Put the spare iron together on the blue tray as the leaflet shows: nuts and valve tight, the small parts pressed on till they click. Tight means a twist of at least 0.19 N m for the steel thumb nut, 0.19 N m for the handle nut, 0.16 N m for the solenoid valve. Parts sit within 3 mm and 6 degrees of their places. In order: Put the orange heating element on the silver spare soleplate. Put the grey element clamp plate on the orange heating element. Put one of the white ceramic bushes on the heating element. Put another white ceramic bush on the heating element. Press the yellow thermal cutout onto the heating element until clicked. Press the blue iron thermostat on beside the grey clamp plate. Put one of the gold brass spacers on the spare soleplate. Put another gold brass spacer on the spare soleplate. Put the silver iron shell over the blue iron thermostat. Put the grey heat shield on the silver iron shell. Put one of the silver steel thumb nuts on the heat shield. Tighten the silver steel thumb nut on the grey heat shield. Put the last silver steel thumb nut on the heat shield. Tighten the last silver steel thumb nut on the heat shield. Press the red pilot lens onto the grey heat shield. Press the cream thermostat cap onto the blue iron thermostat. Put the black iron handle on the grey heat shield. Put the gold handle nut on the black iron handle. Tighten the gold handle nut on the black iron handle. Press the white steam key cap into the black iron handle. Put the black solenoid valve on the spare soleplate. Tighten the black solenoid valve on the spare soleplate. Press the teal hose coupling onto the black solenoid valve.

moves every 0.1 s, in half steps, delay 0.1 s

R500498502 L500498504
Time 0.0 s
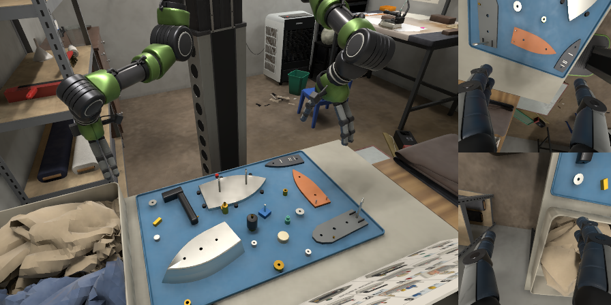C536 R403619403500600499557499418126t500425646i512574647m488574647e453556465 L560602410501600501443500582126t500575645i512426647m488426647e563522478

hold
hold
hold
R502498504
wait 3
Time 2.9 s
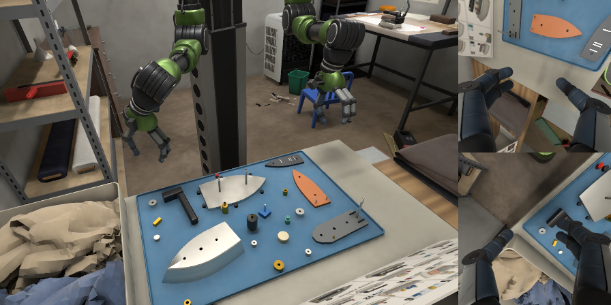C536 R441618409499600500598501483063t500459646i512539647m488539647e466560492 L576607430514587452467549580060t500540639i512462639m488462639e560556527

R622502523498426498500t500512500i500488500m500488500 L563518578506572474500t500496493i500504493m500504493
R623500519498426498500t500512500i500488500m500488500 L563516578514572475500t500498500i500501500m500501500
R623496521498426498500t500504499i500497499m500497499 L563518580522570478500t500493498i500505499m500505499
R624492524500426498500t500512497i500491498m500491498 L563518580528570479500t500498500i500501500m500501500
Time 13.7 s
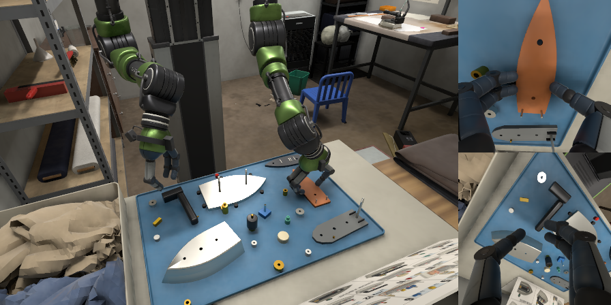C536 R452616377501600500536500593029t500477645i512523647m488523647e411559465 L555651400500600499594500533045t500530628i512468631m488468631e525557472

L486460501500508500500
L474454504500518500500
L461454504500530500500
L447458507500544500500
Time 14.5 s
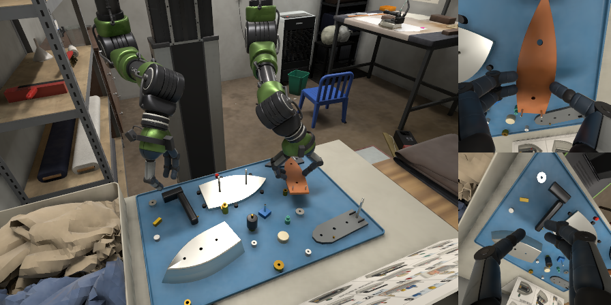C536 R452616377501600500536500593029t500477645i512523647m488523647e411559465 L537637401500600499599499486045t500530628i512468631m488468631e522560487

L413472504500560500500
L413472502500560500500
L415472504500560502500
L415470506500558502500
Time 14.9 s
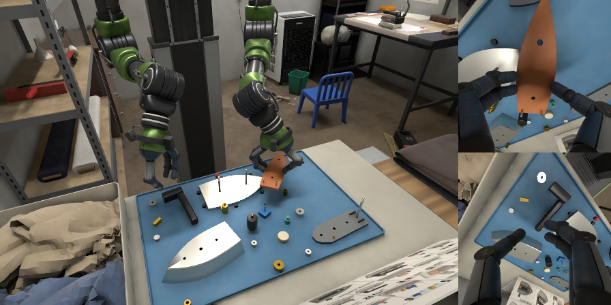C536 R452616377501600500536500593029t500477645i512523647m488523647e411559465 L521632401500600499588499452045t500530628i512468631m488468631e522560493

L417470508500558502500
L417470506500560502500
L419472505500560502500
L420476501500558502500
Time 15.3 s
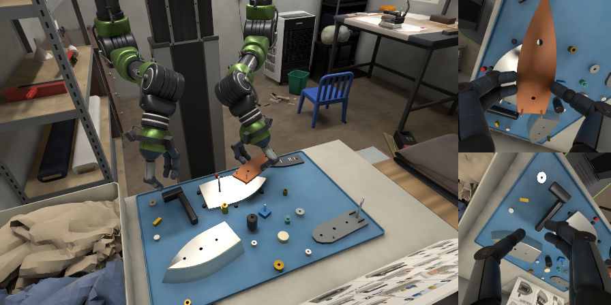C536 R452616377501600500536500593029t500477645i512523647m488523647e411559465 L506627402500600499565500424045t500530628i512468631m488468631e523560496

L422484501500554500500
L432498502500548500500
L445514503500542502500
L462526502500532502500
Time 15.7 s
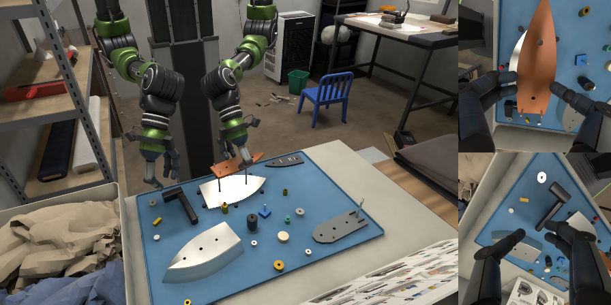C536 R452616377501600500536500593029t500477645i512523647m488523647e411559465 L494628402500600500540500408045t500530628i512468631m488468631e523560496

L476532500500522502500
L488526499
L496520500
L498512502
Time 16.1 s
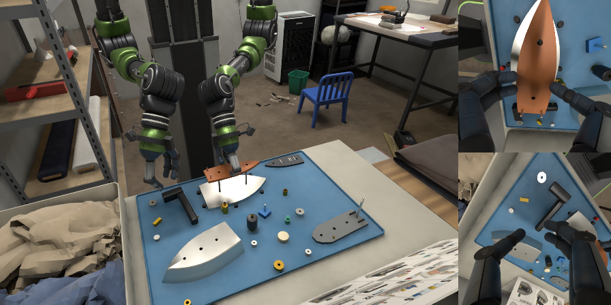C536 R452616377501600500536500593029t500477645i512523647m488523647e411559465 L492632401499600500534500406045t500530628i512468631m488468631e523560495

hold
hold
hold
hold
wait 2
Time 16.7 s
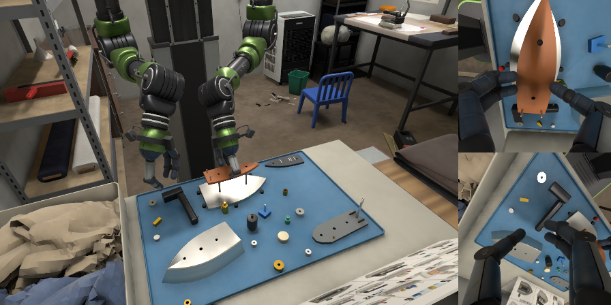C536 R452616377501600500536500593029t500477645i512523647m488523647e411559465 L492633401499600500534500406045t500530628i512468631m488468631e523560495

hold
hold
L500498502498500498500
L498500502498498496500
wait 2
L500502502
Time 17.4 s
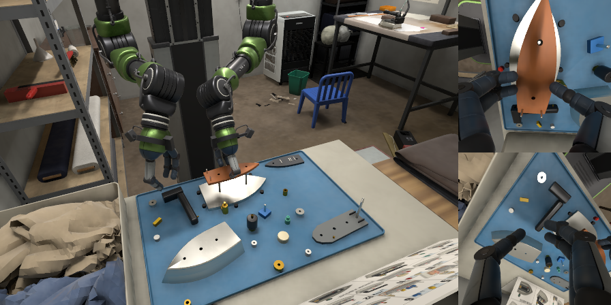C536 R452616377501600500536500593029t500477645i512523647m488523647e411559465 L492633401501600499535499406045t500530628i512468631m488468631e523560494

L500504502
hold
hold
hold
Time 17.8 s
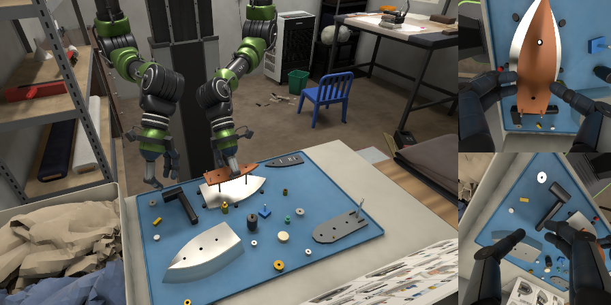C536 R452616377501600500536500593029t500477645i512523647m488523647e411559465 L492634401501600499535499406045t500530628i512468631m488468631e523560494

L500504502
L500510502
L500512502
L500510502
L500506500
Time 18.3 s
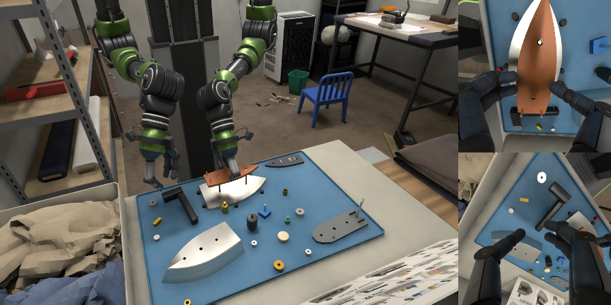C536 R452616377501600500536500593029t500477645i512523647m488523647e411559465 L492636401501600499535499406045t500530628i512468631m488468631e522560494

L500504500
hold
L498500502
L498500502
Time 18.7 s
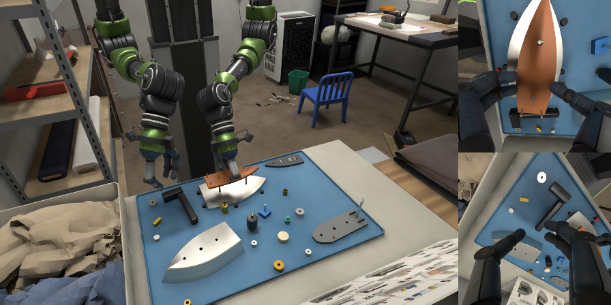C536 R452616377501600500536500593029t500477645i512523647m488523647e411559465 L492637401501600499535499406045t500530628i512468631m488468631e522560494

L498500500
L500500500
L500500502
hold
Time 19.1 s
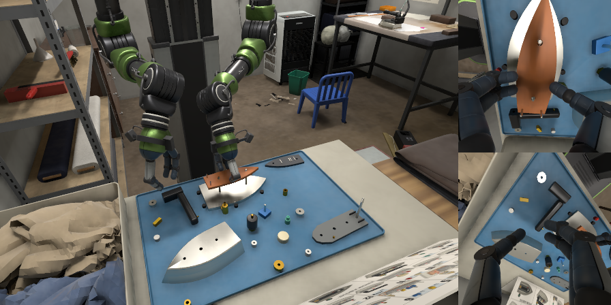C536 R452616377501600500536500593029t500477645i512523647m488523647e411559465 L492637401501600499535499406045t500530628i512468631m488468631e522560493

L498500502
L500502502
hold
hold
L502500502500500498500
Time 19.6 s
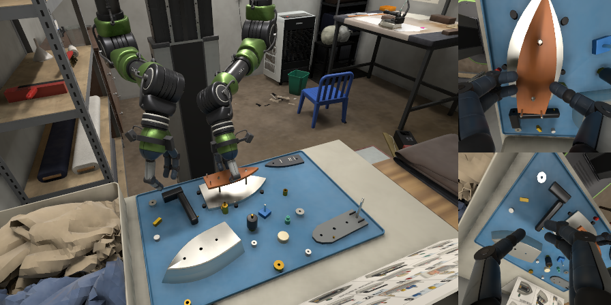C536 R452616377501600500536500593029t500477645i512523647m488523647e411559465 L492637401501600499535499406045t500530628i512468631m488468631e522560493

hold
hold
L500500504
L500500502
L500500500
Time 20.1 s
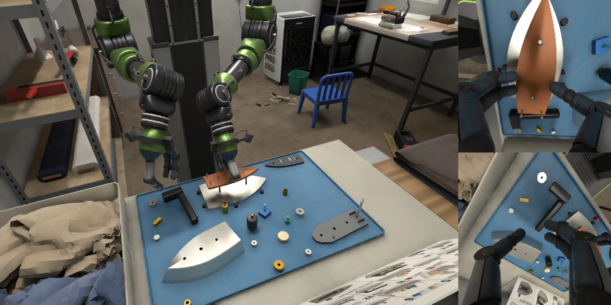C536 R452616377501600500536500593029t500477645i512523647m488523647e411559465 L492637401502600499535499406045t500530628i512468631m488468631e522560493

L502498500
L502496504
L500498502
hold
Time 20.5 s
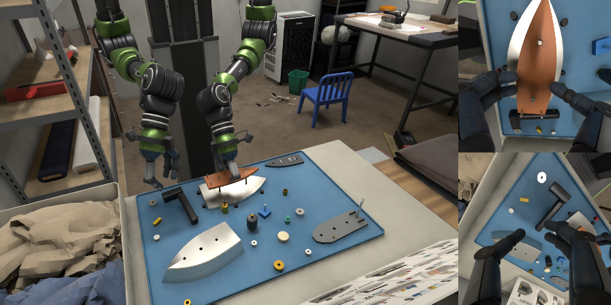C536 R452616377501600500536500593029t500477645i512523647m488523647e411559465 L492637401502600499535499406045t500530628i512468631m488468631e522560493

L500500500
L502498502
L500498502
L498498504
hold
L500500502
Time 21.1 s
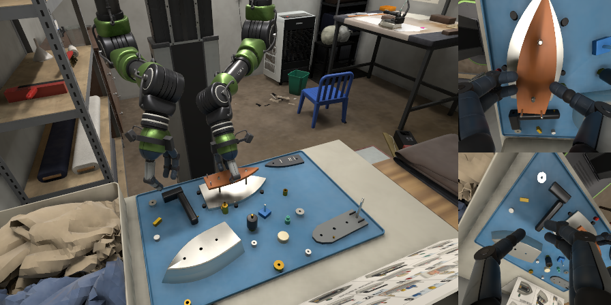C536 R452616377501600500536500593029t500477645i512523647m488523647e411559465 L492638401502600499535499406045t500530628i512468631m488468631e522560493

hold
hold
hold
L500514502
L500530504
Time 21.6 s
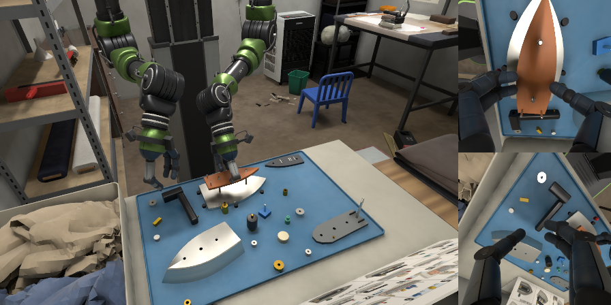C536 R452616377501600500536500593029t500477645i512523647m488523647e411559465 L492638401502600499535499406045t500530628i512468631m488468631e522560493

L498542504
L498542504
L498536502
L498530502
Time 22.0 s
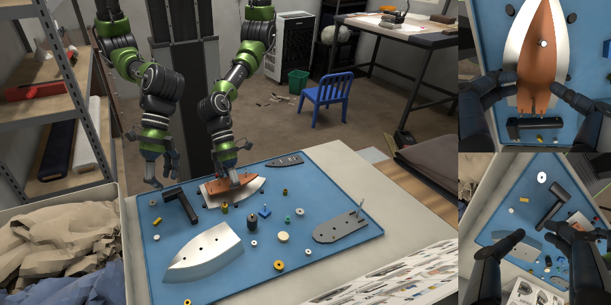C536 R452616377501600500536500593029t500477645i512523647m488523647e411559465 L492646401502600499535499406045t500530628i512469631m488468631e521560491

L500520502
L500512502
hold
hold
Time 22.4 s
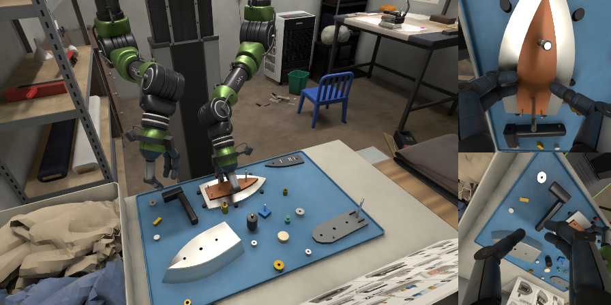C536 R452616377501600500536500593029t500477645i512523647m488523647e411559465 L492649401502600499535499406045t500530628i512469631m488468631e520560490

hold
L500500502t500492497i500507498m500507498
Lt500501500i500501500m500501500
Lt500502500i500498501m500499502
Lt500503502i500497503m500497504
Lt500504505i500495505m500498505
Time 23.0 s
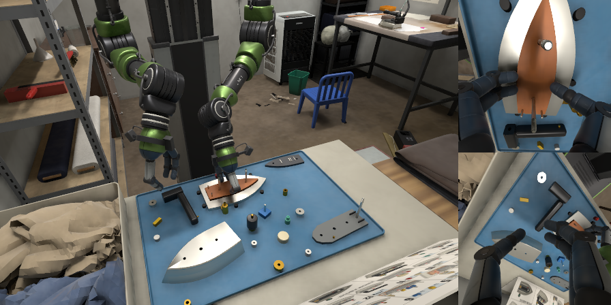C536 R452616377501600500536500593029t500477645i512523647m488523647e411559465 L492649401502600499535499406049t500533629i512466633m488466633e520560490

Lt500503504m500497505
Lt500502503m500497504
Lm500498503
L502502502m500498502
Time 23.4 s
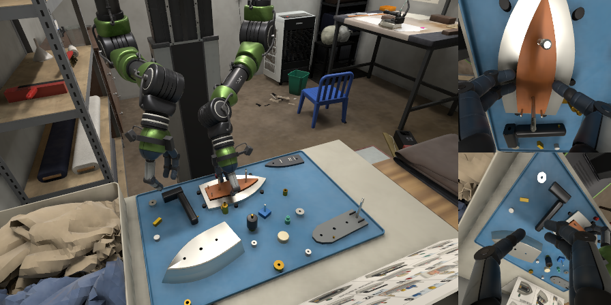C536 R452616377501600500536500593029t500477645i512523647m488523647e411559465 L492649401501600499535499406054t500535633i512463636m488464637e520560490

Lm500497502
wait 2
R500494502 L502498504
R500482502e500484500 L502486504m500497502e500484500
R500468502e500468500 L502472504e500468498
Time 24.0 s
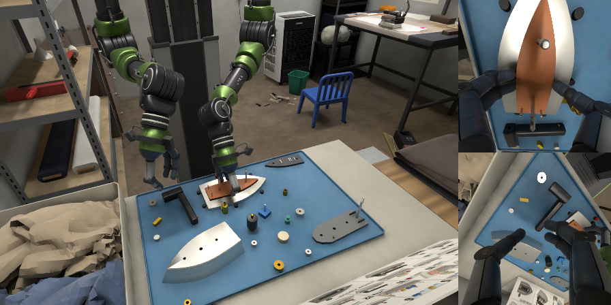C536 R452615377501600500536500593029t500477645i512523647m488523647e411559465 L492648401501600499535499406055t500535633i512463636m488462639e520559490

R500462502e500460500 L500464502m500500499e498460496
R500472502e500470500 L500472502t500501501m500502497e498470498
hold
R500494502 Lt500501501m500502498
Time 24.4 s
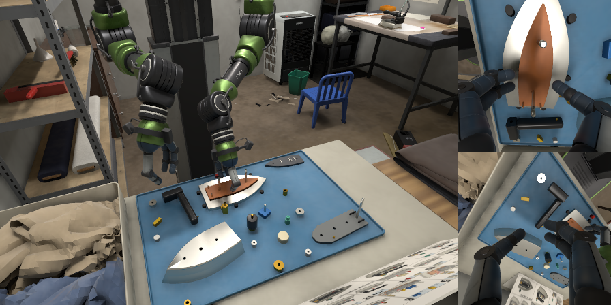C536 R452610377501600500536500593029t500477645i512523647m488523647e411553465 L492643401502600499535499406055t500536634i512463636m488463637e520554490

Lm500501499
hold
L500498502
hold
L504488504t500505507i500497506m500496506
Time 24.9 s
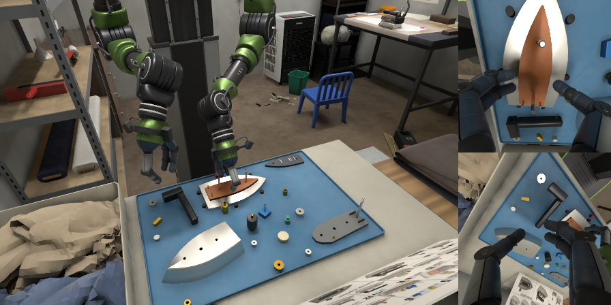C536 R452609377501600500536500593029t500477645i512523647m488523647e411553465 L492643401502600499535499406056t500537634i512463636m488464636e520554490

L509468507
L525458514500488500500i500496506m500496506
L542464524500466500500
L555480533500444500500i500499501m500499501
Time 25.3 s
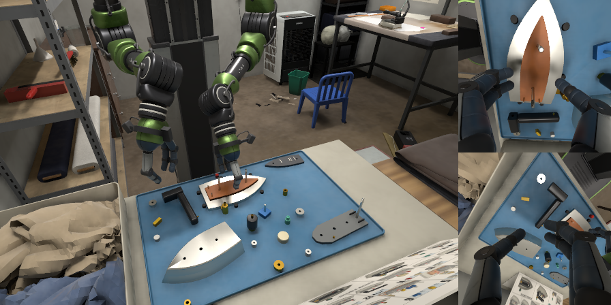C536 R452609377501600500536500593029t500477645i512523647m488523647e411553465 L497637404501600499545499411066t500542641i512459643m488459643e522554494

L557492533498430500500
L557502535498422500500
L555506535498420498500
L557508535500420498500
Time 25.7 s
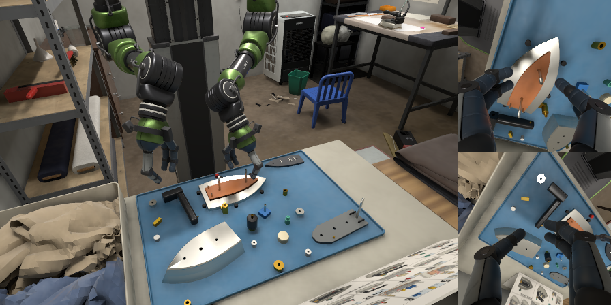C536 R452609377501600500536500593029t500477645i512523647m488523647e411553465 L506637409501600499577498436066t500542641i512459643m488459643e523554496

L559508536500420498500
L559508534500418500500
L557508533500418500500
L557510535500418500500
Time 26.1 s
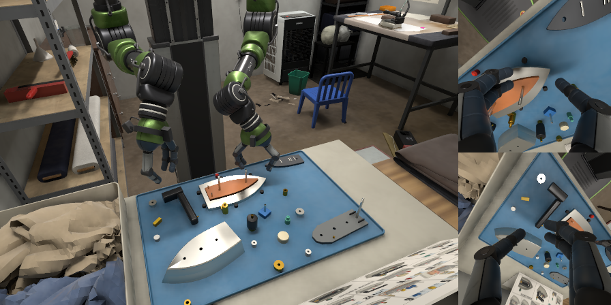C536 R452609377501600500536500593029t500477645i512523647m488523647e411553465 L518639416501600499599499486066t500542641i512459643m488459643e523554496

L557512537500420500500
L559512538500420500500
L561512536500420498500
L563512536500420498500
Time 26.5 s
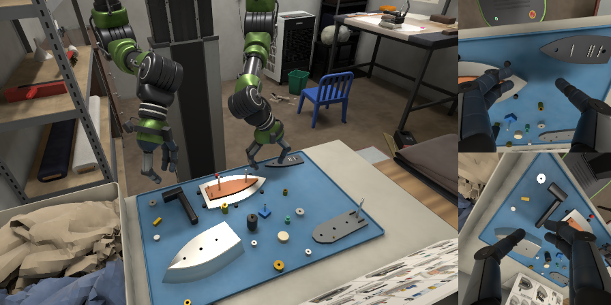C536 R452609377501600500536500593029t500477645i512523647m488523647e411553465 L528641422501600499596499529066t500542641i512459643m488459643e522554496

L559512538500420500500
L557510539500420500500
L557508537500420500500
L557508535500420500500
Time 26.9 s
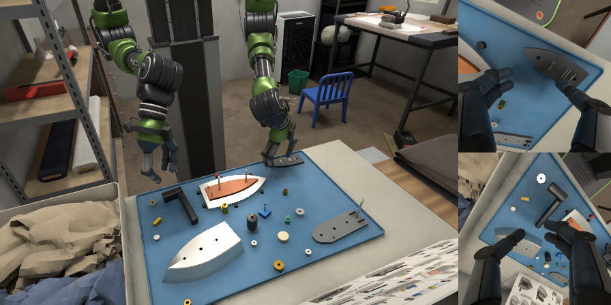C536 R452609377501600500536500593029t500477645i512523647m488523647e411553465 L538643428501600500571499571066t500542641i512459643m488459643e522554495

L557510535500418500500
L553512533500424500500
L547512531500436498500
L536512525500456498500
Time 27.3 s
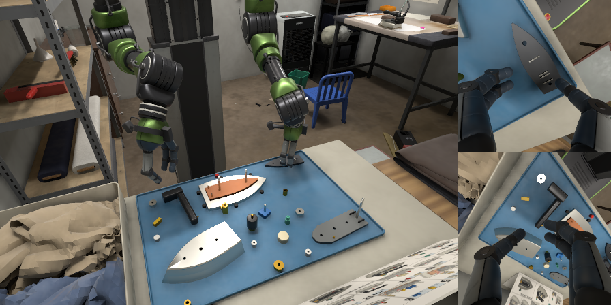C536 R452609377501600500536500593029t500477645i512523647m488523647e411553465 L548646435501600500528500596066t500542641i512459643m488459643e522554493

L525510516500476498500
L513508509
L506504505500498500500
hold
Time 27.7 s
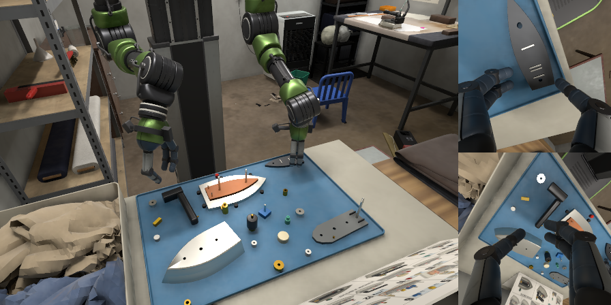C536 R452609377501600500536500593029t500477645i512523647m488523647e411553465 L551647437501600500521500598066t500542641i512459643m488459643e522554492

hold
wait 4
L502502502494500501500
L504506502490500501500
L504510502
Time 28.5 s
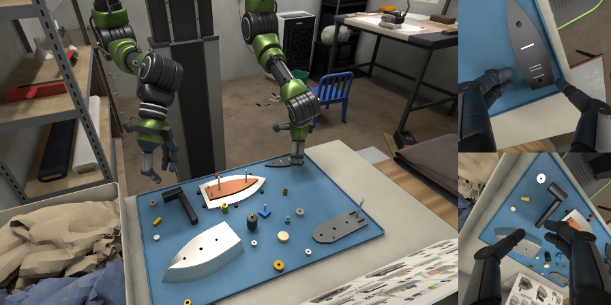C536 R452609377501600500536500593029t500477645i512523647m488523647e411553465 L551648437501600497521503598066t500542641i512459643m488459643e522554493

L502512500
L500512502498500500500
R500500502 L500510500
L502506498
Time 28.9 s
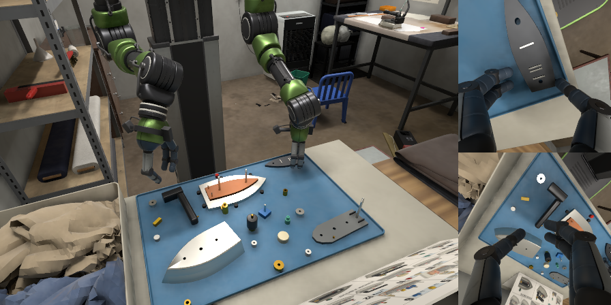C536 R452609377501600500536500593029t500477645i512523647m488523647e411553465 L551650437501600496521504598066t500542641i512459643m488459643e522554493

L503504494
L507504491
L507502487
L510502483
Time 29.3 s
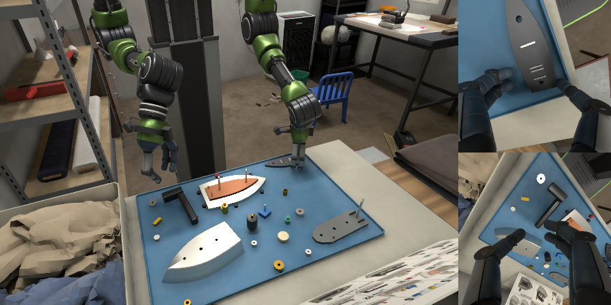C536 R452609377501600500536500593029t500477645i512523647m488523647e411553465 L552650435501600496521504598068t500544641i512459643m488459643e522554491

L510502481
L510502479
L510502477t500496501
L508502477
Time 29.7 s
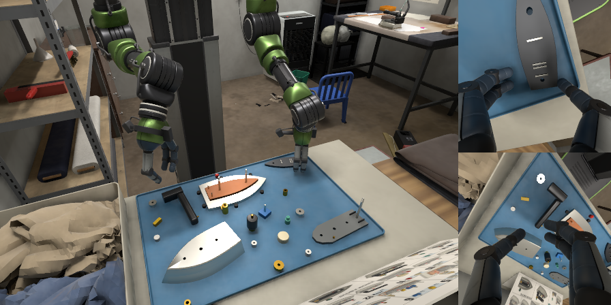C536 R452610377501600500536500593029t500477645i512523647m488523647e411553465 L554650432501600497521503598070t500546642i512459643m488459643e524554488

L506504476t500494500
L506504476t500493500
L506504478t500492500
L506504476t500491500
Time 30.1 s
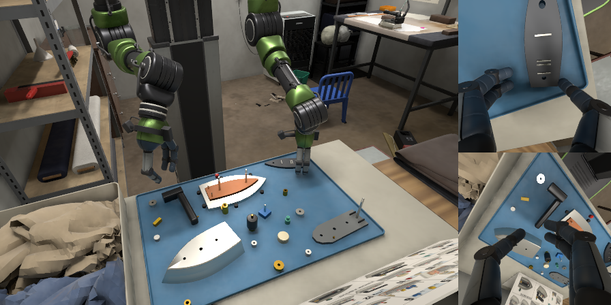C536 R452609377501600500536500593029t500477645i512523647m488523647e411553465 L555650429501600497521503598070t500546642i512459643m488459643e525553484

L504502480t500491500
L503496488t500490500
L500488496
L486482505500502500500
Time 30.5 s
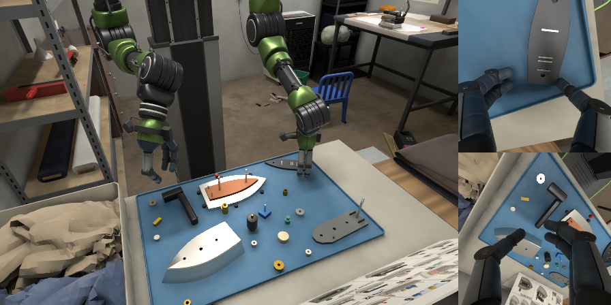C536 R452610377501600500536500593029t500477645i512523647m488523647e411553465 L555650427501600496521504598063t500539642i512459643m488459643e525553483

L466480515502504500500
L441490525506504499500t500501500
L429502530506504499500t500505500
L443508525t500506500
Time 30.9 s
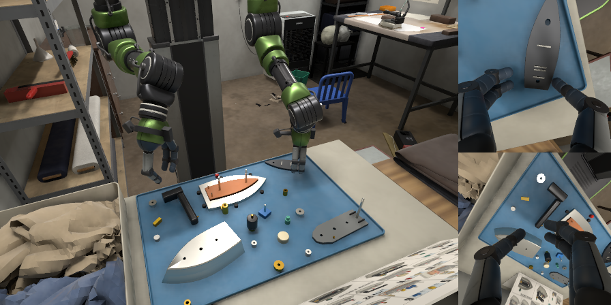C536 R452609377501600500536500593029t500477645i512523647m488523647e411553465 L545648430502600499523500597063t500539642i512459643m488459643e523554488

L471506513
hold
hold
hold
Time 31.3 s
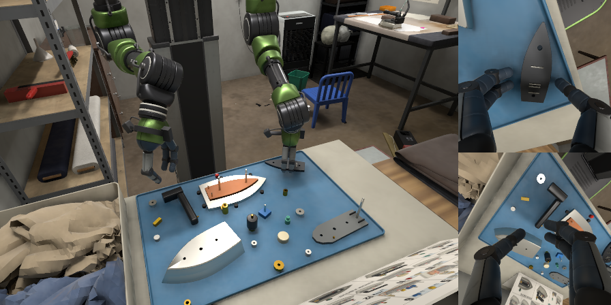C536 R452610377501600500536500593029t500477645i512523647m488523647e411553465 L544648431501600500523500597066t500542642i512459643m488459643e523554489

hold
hold
hold
hold
hold
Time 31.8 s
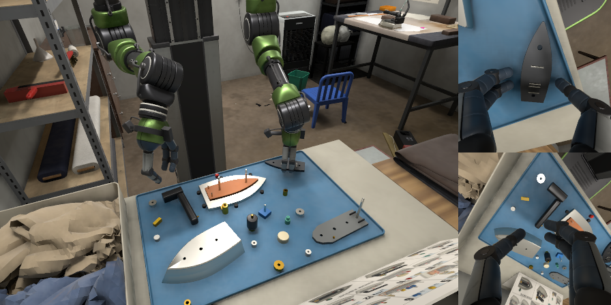C536 R452610377501600500536500593029t500477645i512523647m488523647e411553465 L544648431501600500523500597066t500542642i512459643m488459643e523554489

hold
L500502504500504500500t500492489i500509489m500508489
L497504506t500492494i500505498m500504498
L497506508500504500500t500491498i500506499m500506499
L499508506t500497495i500503494m500503494
L502512502t500499494i500502493m500503493
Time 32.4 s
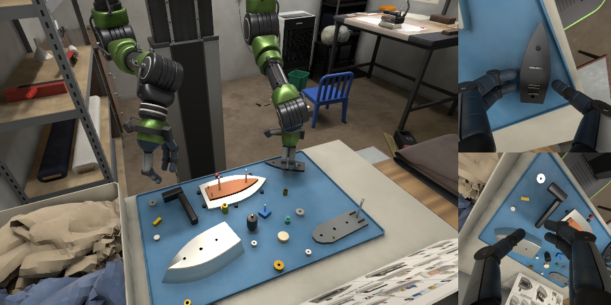C536 R452610377501600500536500593029t500477645i512523647m488523647e411553465 L543650432501600500526500597048t500532636i512467638m488467638e523554489

L502514500i500501494
L502514500t500500498i500499499m500499499
L500510500t500494498i500505498m500505498
L500506500t500498499i500502498m500503498
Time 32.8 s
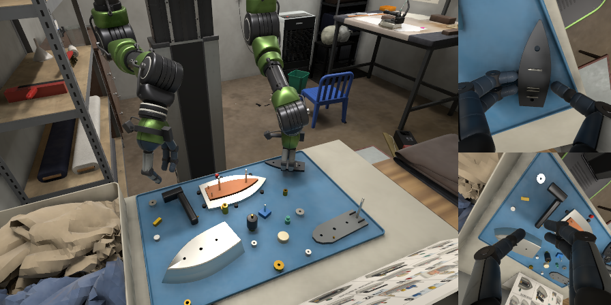C536 R452610377501600500536500593029t500477645i512523647m488523647e411553465 L544652432501600500526500597047t500532630i512468632m488468632e523554488

Lt500496498i500503498m500504498
Lt500502500i500500499m500501499
L500500502t500502501
hold
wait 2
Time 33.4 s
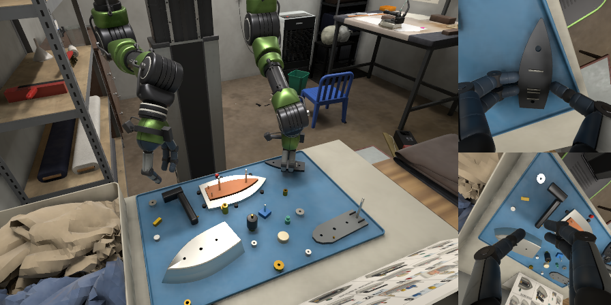C536 R452610377501600500536500593029t500477645i512523647m488523647e411553465 L544652432501600500526500597044t500531630i512470630m488470630e523554487

L500498502t500495500i500505501m500500501
L498496502
Lt500497500i500500501
L500498504t500497498i500502498m500503499
L500498504
Lt500496498i500505498m500505498
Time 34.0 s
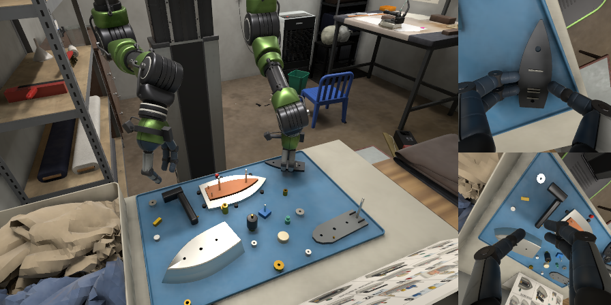C536 R452610377501600500536500593029t500477645i512523647m488523647e411553465 L544652432501600500526500597038t500526628i512471630m488471631e523554488

Lm500505499
Lt500496499i500505499
hold
Lt500494498i500505499
Li500506498m500506498
Lt500493497
hold
Lt500492497i500507498m500507498
hold
Lt500491496i500508497m500508497
hold
Lt500489495i500509497m500509497
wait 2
Lt500488494i500511496m500511496
hold
Lt500487494
hold
Lt500486493i500512496m500512496
hold
Lt500485492i500513495m500513495
hold
L500490502
L498480502500502500500
L500468500500504500500
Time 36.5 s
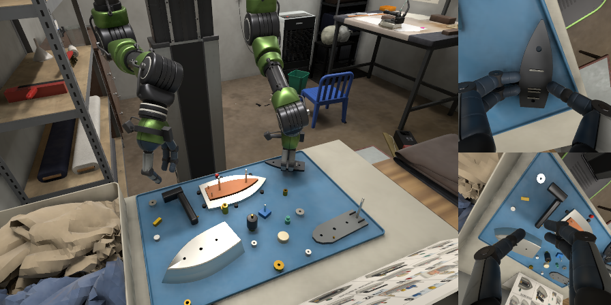C536 R452610377501600500536500593029t500477645i512523647m488523647e411553465 L544651432501600500526500597038t500527629i512472631m488472631e523554489

L498460502500508500500
L500456502500520500500
L498456502500532500500
L498454500500544500500
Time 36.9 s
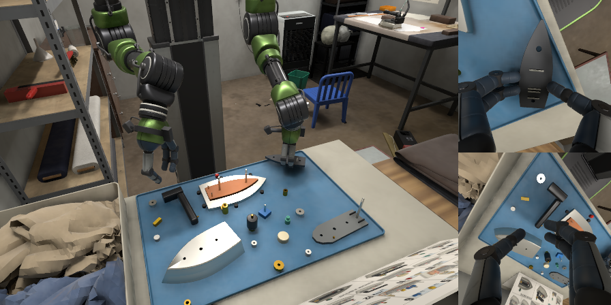C536 R452610377501600500536500593029t500477645i512523647m488523647e411553465 L544645432501600500533500594038t500527629i512472631m488472631e522554493

L494452497500552500500
L487452493500558500500
L477456488500560498500
L465460483500560498500
